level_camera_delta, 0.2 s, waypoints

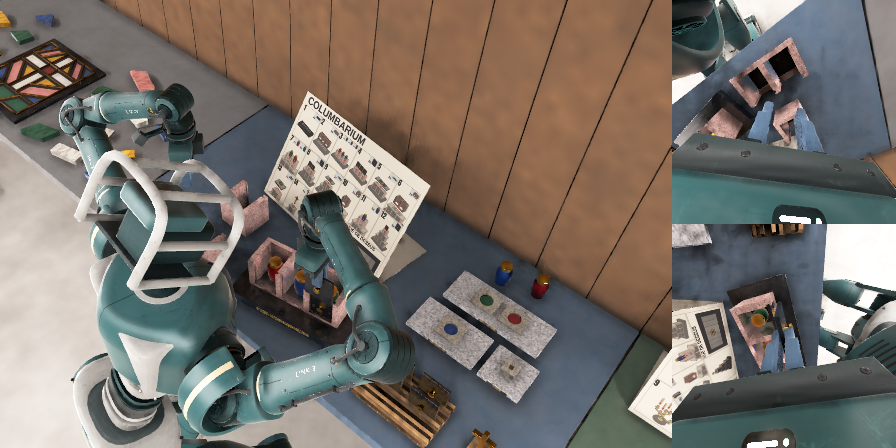R 11 1098 805, 0 100 -1, -54 -1 -84, 5. L -292 1087 1077, 0 100 0, -9 0 100, 31. Base. Camera 1308, 3 75 66, 100 -4 0

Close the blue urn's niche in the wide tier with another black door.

R473499530501498500495 L500500500500500500500
